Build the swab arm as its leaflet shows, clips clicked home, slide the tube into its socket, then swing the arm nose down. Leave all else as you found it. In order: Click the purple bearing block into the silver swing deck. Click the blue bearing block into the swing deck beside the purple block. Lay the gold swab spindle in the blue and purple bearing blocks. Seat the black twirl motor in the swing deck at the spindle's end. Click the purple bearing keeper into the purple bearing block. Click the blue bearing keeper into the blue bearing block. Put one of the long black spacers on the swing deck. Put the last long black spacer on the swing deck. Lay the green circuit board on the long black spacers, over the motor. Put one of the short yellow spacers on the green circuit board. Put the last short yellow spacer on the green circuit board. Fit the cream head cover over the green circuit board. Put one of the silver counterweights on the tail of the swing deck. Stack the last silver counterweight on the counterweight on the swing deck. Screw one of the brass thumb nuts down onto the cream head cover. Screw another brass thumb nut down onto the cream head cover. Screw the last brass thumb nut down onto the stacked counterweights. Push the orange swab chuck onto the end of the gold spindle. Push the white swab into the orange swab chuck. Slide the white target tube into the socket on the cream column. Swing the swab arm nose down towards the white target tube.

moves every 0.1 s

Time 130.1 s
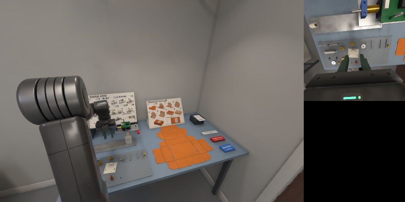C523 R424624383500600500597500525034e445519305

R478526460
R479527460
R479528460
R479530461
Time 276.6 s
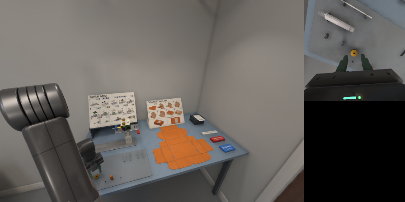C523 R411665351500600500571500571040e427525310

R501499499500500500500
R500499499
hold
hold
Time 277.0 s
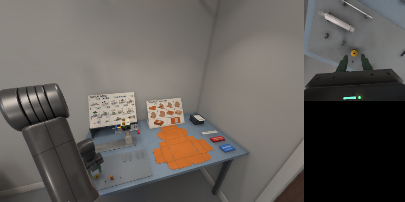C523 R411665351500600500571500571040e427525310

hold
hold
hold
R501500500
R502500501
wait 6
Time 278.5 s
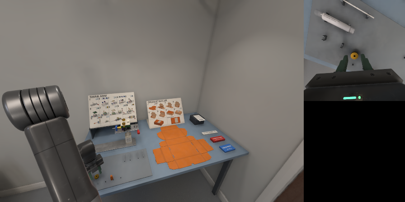C523 R410669352500600500571500570040e424527313

R501510499
R501507499
hold
hold
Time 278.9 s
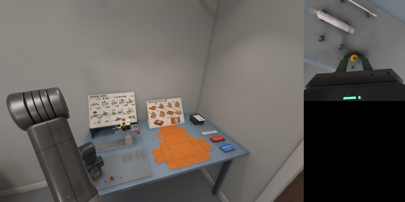C523 R410672352500600500571500570040e422529315

R500500500
hold
R500500500500500500460
R501499499
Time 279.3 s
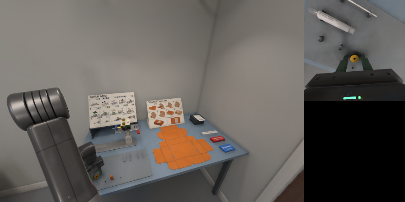C523 R410672352500600500571500570040e422529315

hold
hold
hold
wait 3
R501492499
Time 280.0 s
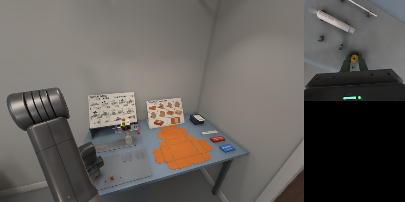C523 R410672352500600500571500570023e422529315

R502484498500499500500
R507475497500496500500
R512469499500492500500
R518464506500487500500
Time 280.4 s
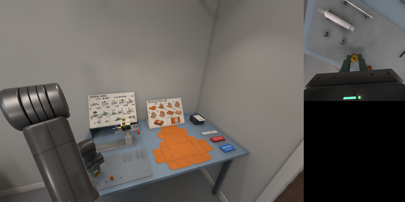C523 R413663351500600500567500574023e429523309

R521463514500483500500
R523464520500482500500
R524466524500481500500
R524468527500481499500
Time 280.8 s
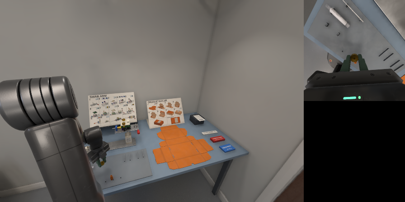C523 R422647359499600500545500589023e442518302

R524470528500481499500
R523471529500481499500
R524472530500481500500
R524473532501481500500
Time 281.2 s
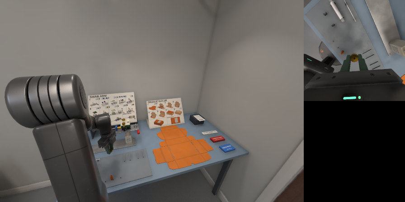C523 R432635372499600499518501598023e448517302

R524475533501482500500
R523476533500482499500
R523477534500481499500
R523478535501481500500
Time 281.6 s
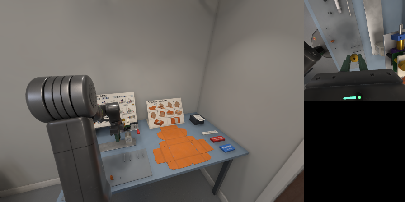C523 R442625386500600499491501600023e450518307

R523479536501481500500
R523481536500481500500
R523483537500481499500
R523486539501482500500
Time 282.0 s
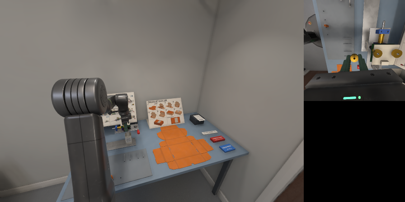C523 R452617402500600499463501593023e453522317

R522490540501482500500
R520496541501481500500
R518502540501482500500
R513509534500485500500
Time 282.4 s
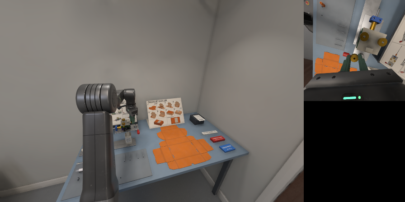C523 R461615419499600500440500580023e455529331

R508515526500488499500
R503516517501492499500
R500513509501496500500
R500507503
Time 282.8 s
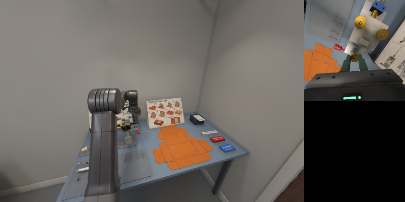C523 R463621428500600500430500571023e455536340

R500502500
hold
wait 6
R499498498
hold
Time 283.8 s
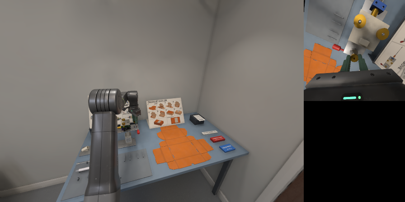C523 R463622428500600500430500571023e455536340

hold
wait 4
R501501498
R502504498
R501505498
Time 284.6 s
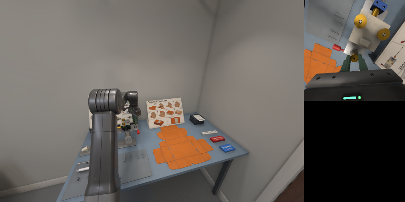C523 R463623428500600500430500571023e455536340

R500505498
R500505499
R500505499
R500505498
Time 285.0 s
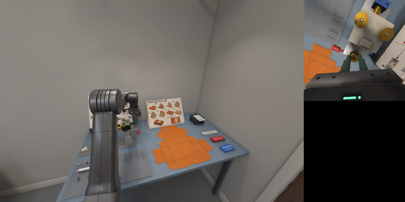C523 R463625428500600500430500571023e455536341

R500504498
hold
hold
hold
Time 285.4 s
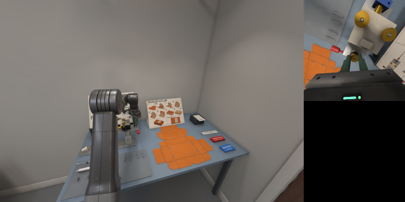C523 R463627428500600500430500571023e455537341

R500499499500522500500
R500499499500544500500
R500499499500553500500
R500499499500553500500
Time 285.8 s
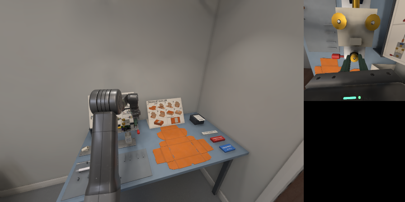C523 R463627428500600500473500596023e455537341

R500499499500554500500
R500499499500554500500
R500499499500553500500
R500499499499553500500
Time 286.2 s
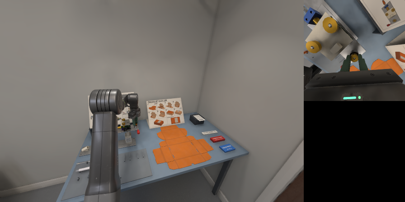C523 R463627428500600500550500587023e455536341

R500499499499553501500
R500499499500554501500
R500499499500554500500
R500499499500553500500
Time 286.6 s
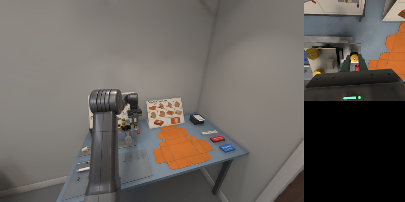C523 R463627428500600500597500526023e455537341

R500499499500553500500
R500499499500554500500
R501499499500554500500
R501499499500553500500
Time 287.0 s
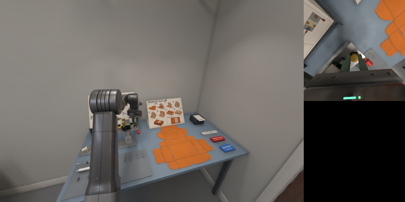C523 R463627428500600500586500450023e455537341

R501499499500553500500
R500499499500553500500
R500499499500554500500
R501499499500554500500
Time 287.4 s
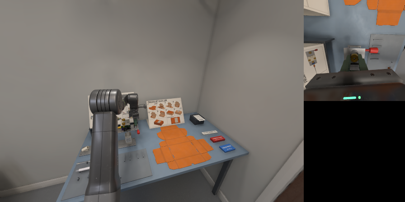C523 R463627428500600500525500403023e455537341

R501499499500553500500
R501499499500553500500
R501499499500553500500
R501499499500554500500
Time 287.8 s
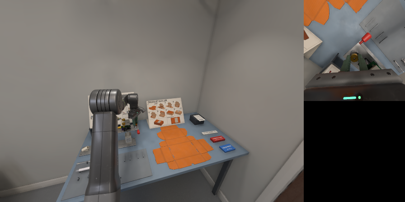C523 R463627428500600500450500414023e455537341

R501499499499554500500
R500499499499550501500
R500499499500531500500
R500499499500512500500
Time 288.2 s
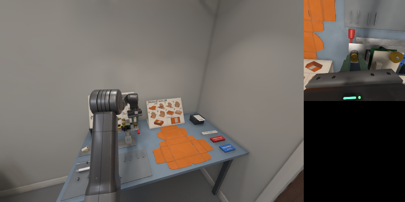C523 R463627428500600500407500463023e455537341

hold
hold
R501499499500499500510
R501499499500499500508
hold
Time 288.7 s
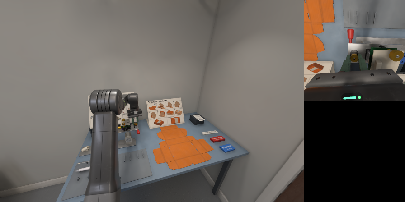C523 R463627428500600500407499464023e455537341

hold
R500499498
hold
R499499498501496500500
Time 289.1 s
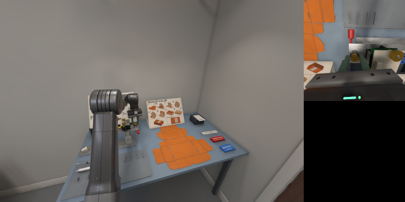C523 R464627428500600499407499464031e455537341

R500499499501477500500
R500499499500456500500
R500499499500446500500
R499499498500444500500
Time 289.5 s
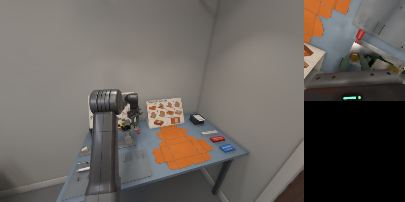C523 R464627428500600500438500422031e455537341

R500499498500443500500
R500499499501443500500
R500499499501444500500
R500498498500444500500
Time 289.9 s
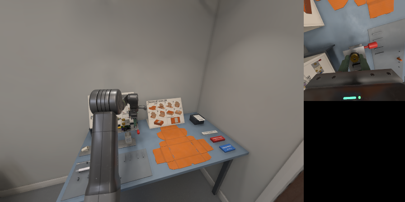C523 R463627428500600500516500401031e455537341

R500499498500443500500
R500499499500443500500
R500499499500444500500
R499499499500444500500
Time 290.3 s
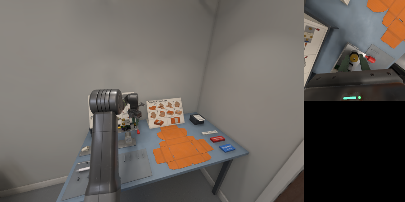C523 R464627428500600500584500446031e455537341

R500499499500443500500
R500499498500443500500
R500499498501444500500
R500499499501444500500
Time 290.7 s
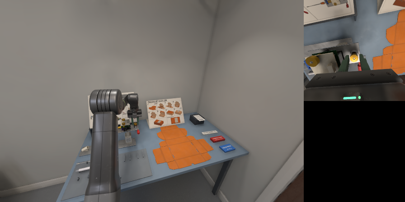C523 R463627428500600500597500526031e455537341

R500499499500443500500
R500499499500443500500
R500499498500444500500
R500499498501444500500
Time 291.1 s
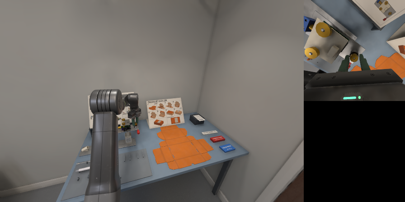C523 R464627428499600500546501589031e455537341

R499499499501443500500
R500499499501443500500
R500499499500444500500
R500499498500444500500
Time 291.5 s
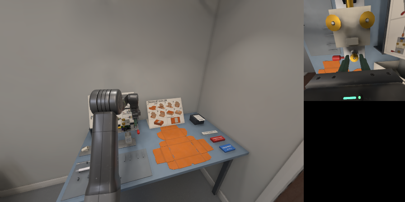C523 R464627428499600500465500594031e455537341

R500499499501443500500
R500499499501447500500
R500499498500467500500
R499499498500488500500
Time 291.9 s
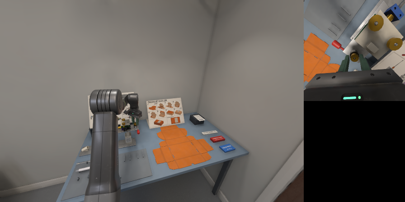C523 R464627428499600500413500549031e455537341

hold
R500499499
R500499499500500500469
hold
hold
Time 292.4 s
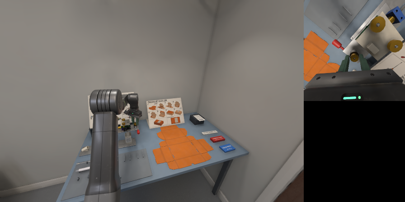C523 R463627428499600500412500547030e455537341

hold
hold
hold
R500499498500504500500
R500499498500523500500
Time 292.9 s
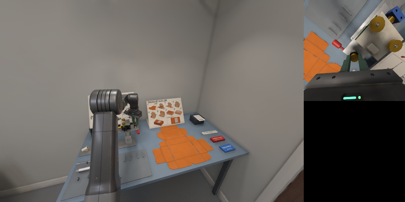C523 R463627428499600500413500549023e455537341

R500499498500544500500
R500499498500554500500
R500499499500556500500
R500499499500557500500
